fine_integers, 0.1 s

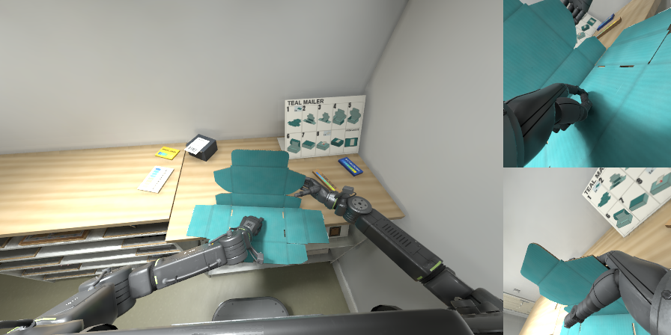R 474 -176 1022, 9 100 0, 97 -8 -24, 81, tips 13 -11 103, 18 89 104, 4 90 105, -11 90 102, -24 87 86. L 382 -30 861, 14 -7 -99, -88 45 -16, 0, tips 28 -66 80, 24 -92 103, 5 -34 54, -8 -31 49, -18 -32 45. Base. Head -3 48. Camera 130 -5 1511, 67 -3 -74, -5 -100 0
47438,-17591,102220,-13625,-9797,-10976,8060,1264,-1053,10323,1804,8898,10424,360,8964,10490,-1057,9009,10242,-2366,8690,8633,38186,-3025,86085,-15865,26103,-2056,0,2786,-6578,7969,2411,-9179,10256,483,-3395,5365,-841,-3138,4945,-1814,-3197,4537,0,0,0,-520,8373

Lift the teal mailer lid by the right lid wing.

48367,-17738,102130,-13805,-9507,-10735,8060,1281,-1029,10346,1807,8893,10426,357,8946,10507,-1038,8993,10259,-2406,8829,8604,38173,-2969,85636,-15937,26167,-1749,0,2780,-6542,7932,2309,-8731,10396,480,-3397,5356,-853,-3141,4958,-1795,-3196,4522,14,-18,2,-547,8372
